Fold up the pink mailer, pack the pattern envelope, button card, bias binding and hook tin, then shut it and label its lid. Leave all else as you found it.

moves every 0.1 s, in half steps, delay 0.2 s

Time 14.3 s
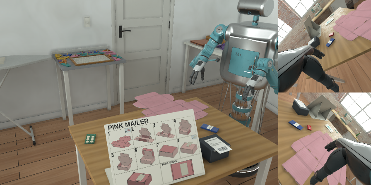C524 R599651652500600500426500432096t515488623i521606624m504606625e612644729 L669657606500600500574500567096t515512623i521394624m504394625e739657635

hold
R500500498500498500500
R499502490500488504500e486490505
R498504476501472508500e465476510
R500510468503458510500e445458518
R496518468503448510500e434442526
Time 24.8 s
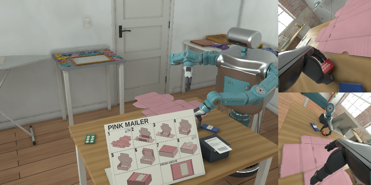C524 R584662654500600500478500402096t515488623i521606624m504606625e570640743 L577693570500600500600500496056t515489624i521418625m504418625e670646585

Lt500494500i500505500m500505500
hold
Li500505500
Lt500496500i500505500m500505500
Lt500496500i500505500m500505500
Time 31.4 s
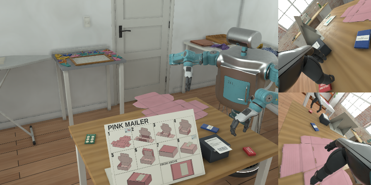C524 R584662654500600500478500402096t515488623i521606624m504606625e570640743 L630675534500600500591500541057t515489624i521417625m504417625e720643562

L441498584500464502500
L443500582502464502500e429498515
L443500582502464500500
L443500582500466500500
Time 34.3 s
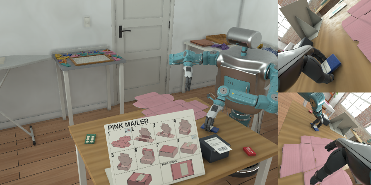C524 R584662654500600500478500402096t515488623i521606624m504606625e570640743 L604693571500600500558500581052t515486624i521418625m504420625e690653572

Lt500496500i500505500m500504500
L500502500t500501500i500505500m500499500
L500494500t500499500i500501500m501500500
L500482500t500495500i500502500m500501500
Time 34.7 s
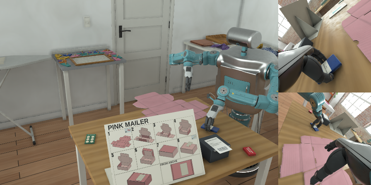C524 R584662654500600500478500402096t515488623i521606624m504606625e570640743 L604693571500600500558500581047t515484624i521422625m504422625e690653572

L502452498500502500500t501490499i500504499m500503499
L511428491500504500500t501489499i500506500m500504500
L542430475500512500500
L571450457500522500500t500490499i500507500m500504500
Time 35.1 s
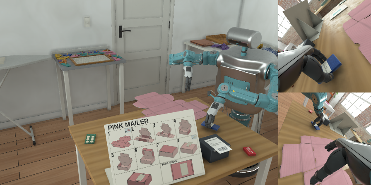C524 R584662654500600500478500402096t515488623i521606624m504606625e570640743 L605686571500600500559500581046t515483624i521422625m504422625e690651572

L589476446500530500500t500490499i499507499m500505499e610484461
L595492444502532498500
L597500444502532498500
L596502442500532500500
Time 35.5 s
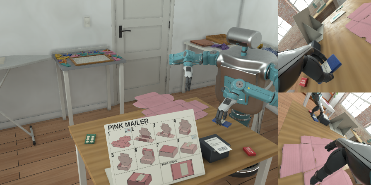C524 R584662654500600500478500402096t515488623i521606624m504606625e570640743 L620677562500600500572500569045t515483624i521423626m504423625e705646565

L596502442500532500500
L597500444500532500500
L594500442502532500500
L594502442502530500500
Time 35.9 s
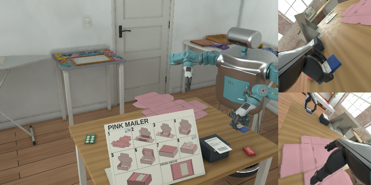C524 R584662654500600500478500402096t515488623i521606624m504606625e570640743 L640677550500600500586500550045t515484624i521423626m504423625e730644562

L593514444500530500500
L585530448500528500500
L556552466500518498500
L527566484500508498500
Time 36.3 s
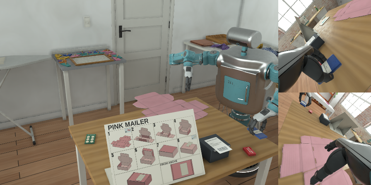C524 R584662654500600500478500402096t515488623i521606624m504606625e570640743 L660679537500600500595500530045t515484624i521423626m504423625e749640566

L508556495
L502534498
L500520500
L500512502
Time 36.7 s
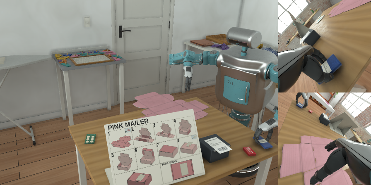C524 R584662654500600500478500402096t515488623i521606624m504606625e570640743 L666691534500600501597500524045t515484624i521423626m504423625e754642568

L500506502
L500502500500502500500
hold
L500502500500500500500
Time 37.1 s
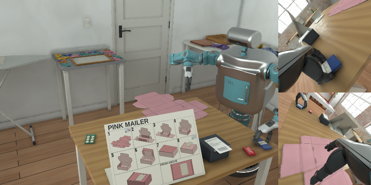C524 R584662654500600500478500402096t515488623i521606624m504606625e570640743 L666693534500600500597500524045t515484624i521423626m504423625e754642568

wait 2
Rt500502501i500498501m500497500 Lt500491499i500505500m500502500
Rt500508501i500492501m500492500 Lt500497500i500502500m500501500
Rt500511501i500489501m500488500 Lt500501500i500499500m500499500
Rt500512500i500487500m500488500 Lt500501500i500499500m500499500
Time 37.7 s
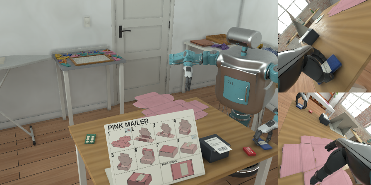C524 R584662654500600500478500402096t515488623i521605624m504606625e570640743 L666693534500600500597500524045t515484624i521423626m504423625e754642568

Rt500512500i500489500m500488500 Lt500502500i500498500m500498500
Rt500512500i500489500m500488500 Lt500502500i500497500m500498500
Rt500514500i500488500m500488500 Lm500498500
Rt500513500i500489500m500488500
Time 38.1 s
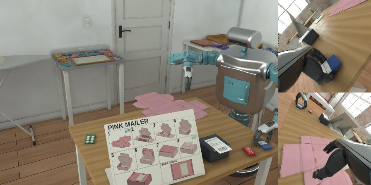C524 R584662654500600500478500402073t515502624i521590625m504591625e570640743 L666693534500600500597500523049t515486625i521422626m504422625e754642568

Rt500504500i500498500m500499500 Li500498500
Rt501512499i500493499m500496499 Li500498500
Rt500501500i500497500m500497500 Li500498500
Rt500504500i500495500m500496500 Li500498500
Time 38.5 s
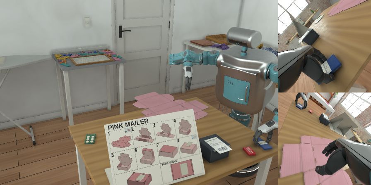C524 R584662654500600500478500402047t515516624i521578626m504578625e570640743 L666693534500600500597500523052t515487625i521420626m504420625e754642568

Rt500512497i500490498m500493499
Rt500501500i500499500m500499500
Rt500496500i500503500 L498500500
Ri500506501 L498488500e500490498
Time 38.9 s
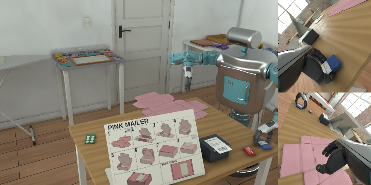C524 R584662654500600500478500402036t516522624i521572625m504575625e570640743 L666693534500600500597500523052t515487625i521419626m504420625e754642568

L500472500
L498444500i500501500
L490426503
L463426512500502502500
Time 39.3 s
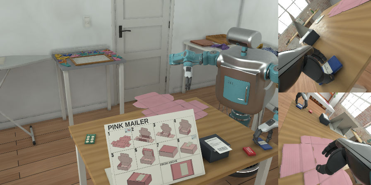C524 R584662654500600500478500402041t515519624i521575625m504575625e570640743 L665690534500600500597500523053t515487625i521418626m504420625e754641568

L431438523500504504500
L410460530498506506500
R504502496 L402480532499506508500
R520510475494494500500 L400492533499506508500
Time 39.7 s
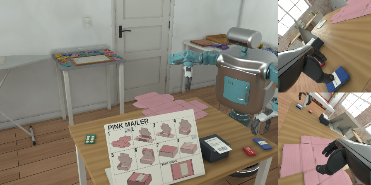C524 R584662654500600500478500402041t515519624i521575625m504575625e570640743 L658676537499600500598501522052t515487625i521419626m504420625e748640565

R537518452488488501500 L398494533499508508500e419508487
R550526435484484501500 L396494533499508508500
R557528428482482501500 L396494533499506508500
R559528426482482501500 L398496535499506508500
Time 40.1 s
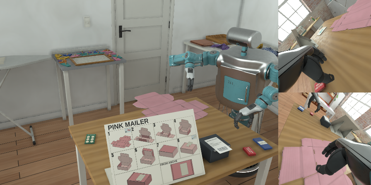C524 R588664648500600496483496402041t515519624i521575625m504575625e569643739 L636673544493600500598507517052t515487625i521419626m504420625e732643562

R557530426482482501500 L398500535499506508500
R554538430482484501500 L398502535499506508500
R548544439484486503500e515540459 L398504533499506508500
R531548460490490503500e513532477 L398506533499506508500
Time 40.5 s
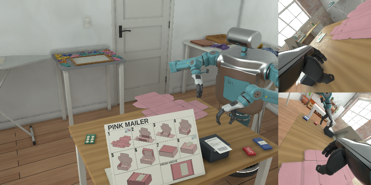C524 R600670632500599484496484401041t515519624i521575625m504575625e570651726 L614672551488599500599512512052t515487625i521419626m504420625e713644563

R517544481494494500500 L398508535499506508500
R504528494 L398510535497506508500
R500510500 L398508533497506508500
L400512533499506510500
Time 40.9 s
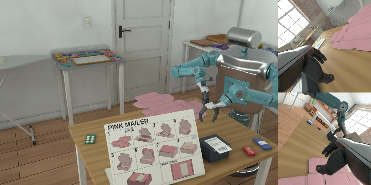C524 R607679622500597476504476403041t515519624i521575625m504575625e573658720 L592673559483599500598517508052t515487625i521419626m504420625e694645568

L406518530499504508500
L433530520498502506500
R500500500 L463538510498502504500
L486528501
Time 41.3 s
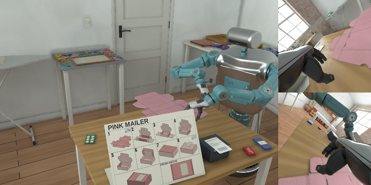C524 R607681622501597476504476403041t515519624i521575625m504575625e573659720 L571676566478598500597522503052t515487625i521419626m504420625e674644581

hold
L500500500
hold
B500500499
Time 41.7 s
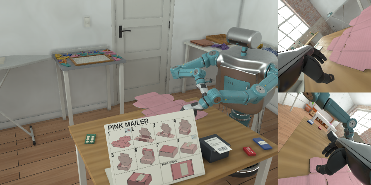C524 R607681622501597476504476403041t515519624i521575625m504575625e573659720 L566681567476597500597524502052t515487625i521419626m504420625e669644586

B503500492
B508500478
B513500463
B518500450
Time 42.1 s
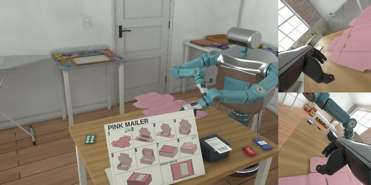C524 R606681623500597476503476403041t515519624i521575625m504575625e573659721 L565681568476597500597524501052t515487625i521419626m504420625e668645585

B521499440
B523499434
B524499431
B524499433
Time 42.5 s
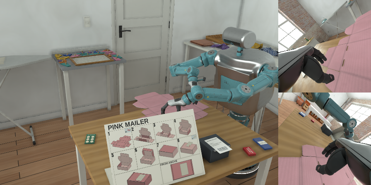C524 R590681634497597476489476404041t515519624i521575625m504575625e571659736 L541681586476597503596524487052t515487625i521419626m504420625e646645588

B522499438
B519500446
B514500458
B509500472
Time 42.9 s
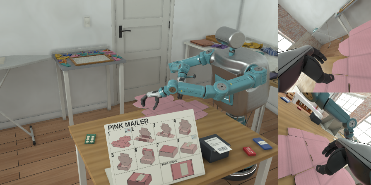C524 R570681653492597477469476408041t515519624i521575625m504575625e573659756 L512681616478597508592524468052t515487625i521419626m504420625e615645596

B504500488
hold
hold
hold
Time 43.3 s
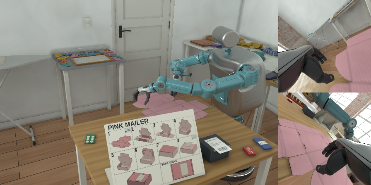C524 R563681663490597478461476411041t515519624i521575625m504575625e575659765 L502681631479597510588524459052t515487625i521419626m504420625e603645602

hold
hold
R500526506 L497526510500502500500t500498500i500502500m500502500
R499550512500502500500 L493550518t500495500i500505500m500505500
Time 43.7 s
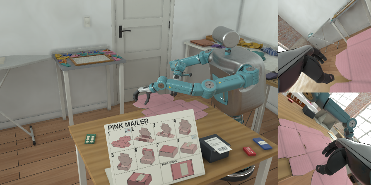C524 R563681662490597478461476411041t515519624i521575625m504575625e575659765 L502681631478597510588524460052t515487625i521419626m504420625e603645601

R497552510 L497552516500502500500
R496536500 L505534508t500497500i500502500m500501500
R489518485 L518518505500502502500t501490498i500506499m500503499
R480506475 L531508508t500499500i500502500m500501500
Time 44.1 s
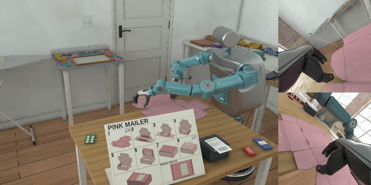C524 R563688664490597478460476412041t515519624i521575625m504575625e578663767 L501688634479597510588524458045t515484625i521423626m504424625e602647605

R485502481 L530504500t500494499i500506499m500503499
L523502488500498498500t499504501i500498501m500500501
L522500474500496498500i500498500
L528500464500494500500
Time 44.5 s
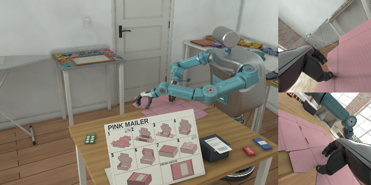C524 R560691660490597478460476412041t516519624i521575625m504575625e577664764 L506691634478597511587525458038t515479624i521427625m504426625e606653598

R500500496500498500500 L535502454500492500500t500503500
R499500492 L539502449500492500500t500503500
R497500490 L543502447500492500500e540506441
R497500488500498500500 L545500447500490500500t500503500
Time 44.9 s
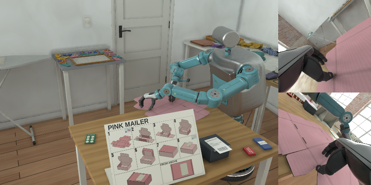C524 R560691660490597478460476411041t516519624i521575625m504575625e577664764 L512691627477597509589524462040t515480624i521425625m504425626e611655589

R497498486 L545500449502490498500t500503500
R499500484500498500500 L545500449502490498500
R497500480500496500500 L545500449500490500500
R496500476 L547502449500490500500
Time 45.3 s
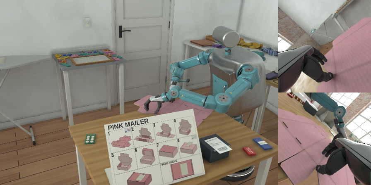C524 R559691657490597478462476411041t516519624i521575625m504575625e576664761 L521691616477597508592524468041t515481624i521425625m504425626e621657577

R496500474500496500500 L547502449500490500500
R498500474500496500500 L547502451500490498500t500501500
R496500472500496500500 L547500451500488498500
R496500468500496500500t499500501 L547500451500488500500
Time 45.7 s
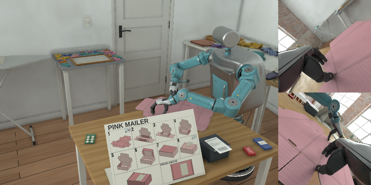C524 R559691653491597478464476410041t516518624i521575625m504575625e575664757 L531691605476597506594525475041t515482624i521425625m504425626e631658567

R496500466500496500500 L549502453500488500500t499501501
R498500464500494500500 L549502453500488500500e554486468
R498500462500494500500 L549502453500488498500t499502501
R497502460500496500500t500502500 L549502451500488498500
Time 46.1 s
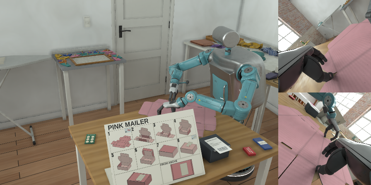C524 R558691646492597478467476409042t515517625i521575625m504575625e573664751 L541691594476597504596525484041t516481624i521425625m504425626e642658560

R497502456498496502500 L551500453500486500500
R497502454498494502500 L551500453500486500500
R497502452500494500500 L549500453500486500500
R495502450500494500500 L549500453500486500500
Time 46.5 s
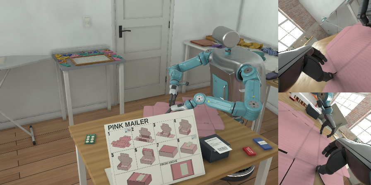C524 R557691638493597477470476408042t514518625i521575625m504575625e572664742 L552691584476597501597524493041t515481625i521425625m504425626e654655554

R495502446498494500500t501502499e497488452 L551502455500486500500t501500499
R494502444498494500500 L551500453500484500500
R496502440500494500500 L551500453500484498500
R494500436500494500500 L549500453500484498500
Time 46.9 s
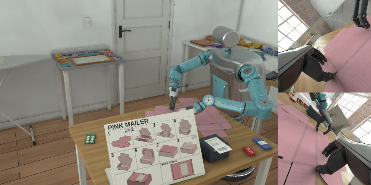C524 R556691627494597477475476406042t514518625i521575625m504575625e572662732 L562691574475597499597525503041t515482625i521425625m504425626e667650551

R494500434498494500500 L547500453500484500500
R492500434498494502500 L543500455502486500500
R492500442498496502500 L535500460500488500500
R493500452498496500500e511478451 L528502468500490500500
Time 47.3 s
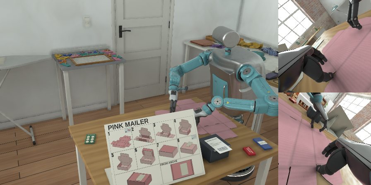C524 R555691614495597477479477405041t515519624i521575625m504575625e573659719 L573691563476597496596524515041t515481624i521425625m504425626e678643549

R494500466e506476466 L519500479500492500500
R495498478e503478478 L513500485500494500500
R490490495500502502500e494478496 L509490483500496500500
R487480509e485472511 L507480480500496500500
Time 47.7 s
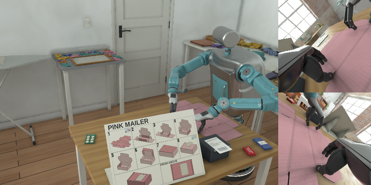C524 R554691604496597476482476405041t515519624i521575625m504575625e575654708 L579691556476597494594524522041t515481624i521425625m504425626e684638549

R489468511500502500500t500500501e483462515 L505466484500496500500
R494460506e487458509 L503460492
R498472502t500499500e492472505 L502474498
R498490502 L500490498
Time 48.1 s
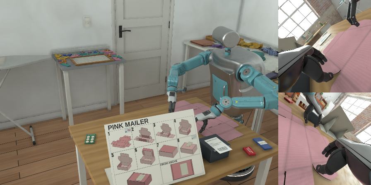C524 R551687604495597477481476405041t515519624i521575625m504575625e573648709 L581687553476597494594525525041t515481624i521425625m504425626e686635549

R498500500
hold
L500500500
R498500502500502500500 L496500502 B499500501
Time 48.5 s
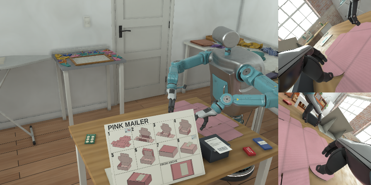C524 R551683604495597477481476405041t515519624i521575625m504575625e572645709 L581683552476597494594524526041t515481624i521425625m504425626e686634549

R492500507 L490502505 B498501502
R489500511 L486500507 B497503503
R485500513500502500500 L483500511500502500500 B496504505
R481500515 L477500514 B495504506
